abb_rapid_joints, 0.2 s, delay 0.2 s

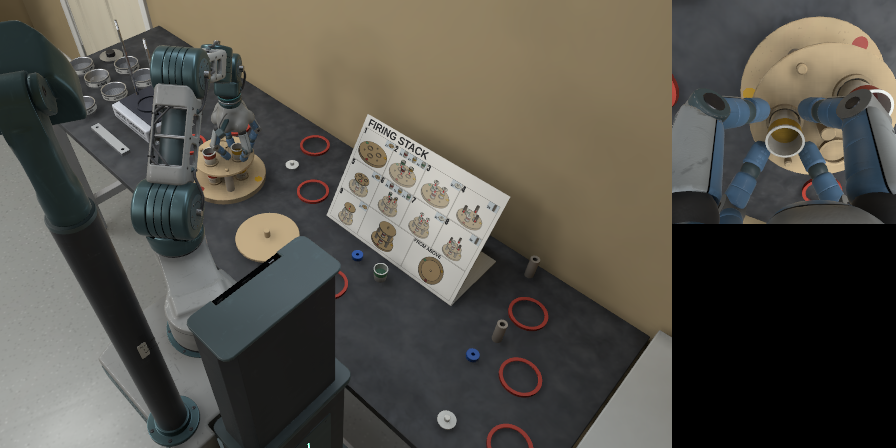R joints 21 32 39 89 -1 52 -42, 484 -414 879, 2 0 -100, 98 -18 2, 47, tips 0 -31 157, 32 0 158, 0 34 158, -34 0 158. Torso joints 593. Base. Camera -548 265 1907, 47 -48 -74, -72 -70 0
MoveAbsJ [21.0,32.4,38.9,88.6,-1.1,51.9,-42.1], vmax, fine, tool0;
g_MoveTo 46.9;
Set_thumb [0.0,-31.4,157.2];
Set_index [31.6,0.0,158.1];
Set_middle [0.0,34.5,157.9];
Set_ring [-33.5,0.0,157.7];
Set_torso [593.0];
Set_base [0.0,0.0,0.0];

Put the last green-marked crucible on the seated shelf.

MoveAbsJ [21.0,32.4,38.6,88.6,-1.1,52.1,-42.1], vmax, fine, tool0;
g_MoveTo 56.3;
Set_thumb [0.0,-38.3,157.0];
Set_index [38.7,0.0,157.3];
Set_middle [0.0,37.5,157.1];
Set_ring [-38.2,0.0,156.9];
Set_base [-0.1,0.0,0.0];
